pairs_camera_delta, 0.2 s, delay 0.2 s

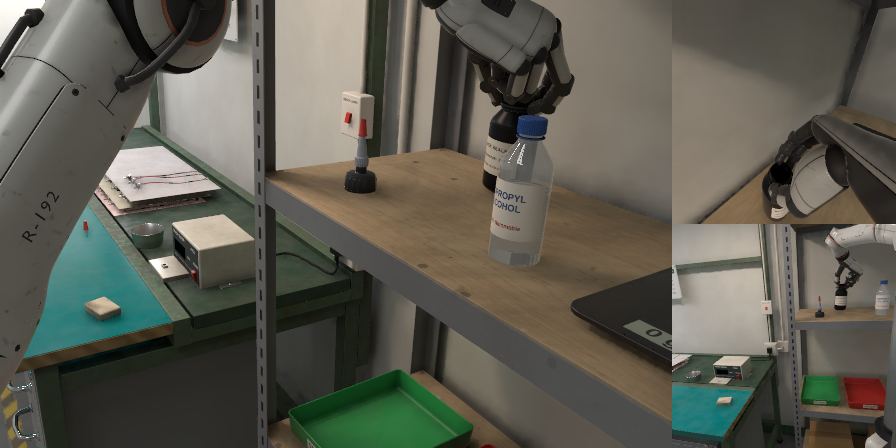R 257 -180 887, 25 60 76, 87 21 -45, 32, tips 21 39 176, 34 92 178, 8 93 178, -14 61 79, -31 60 72. Camera 625, 3 -93 -36

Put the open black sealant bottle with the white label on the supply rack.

position x=+0 y=+8 z=+2 rotation rx=+0.1 ry=+0.0 rz=+0.0 grip=-15 thumb thumb_x=+3 thumb_y=+25 thumb_z=-7 index index_x=-2 index_y=-13 index_z=-3 middle middle_x=+0 middle_y=-11 middle_z=-4 ring ring_x=+0 ring_y=+0 ring_z=+0 little little_x=+1 little_y=-1 little_z=+0
